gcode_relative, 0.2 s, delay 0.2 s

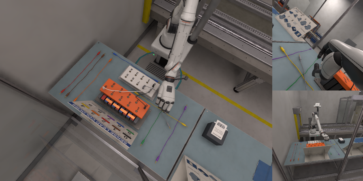R 605 241 111, 46 12 -88, 81 36 47, 13, tips 24 42 155, 25 91 156, 9 62 105, -14 57 94, -31 56 84. Base. Camera 942 165 1113, -32 -14 -94, -54 84 5

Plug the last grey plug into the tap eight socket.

G91 G1 X5.6 Y11.1 Z-7.8 A7.4 B4.9 C-8.3 S12.5
